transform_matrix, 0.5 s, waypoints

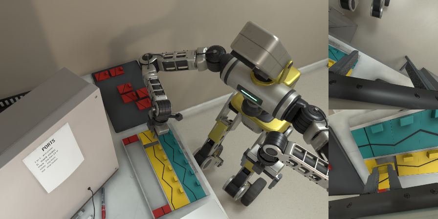R 403 -235 61, 8 -18 -98, 34 93 -14, 21. L 309 209 197, 0 0 -100, 0 100 0, 110. Base. Camera 872 309 1176, -42 -44 -80, -72 69 1
right matrix: -0.937 0.339 0.081 0.403 0.322 0.930 -0.175 -0.235 -0.135 -0.138 -0.981 0.061; gripper: 0.021
left matrix: -1.000 0.000 0.002 0.309 0.000 1.000 0.000 0.209 -0.002 0.000 -1.000 0.197; gripper: 0.110
base: 0.000 0.000 0.000

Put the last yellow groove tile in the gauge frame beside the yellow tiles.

right matrix: -0.938 0.338 0.079 0.402 0.322 0.932 -0.169 -0.234 -0.130 -0.133 -0.983 0.047; gripper: 0.000
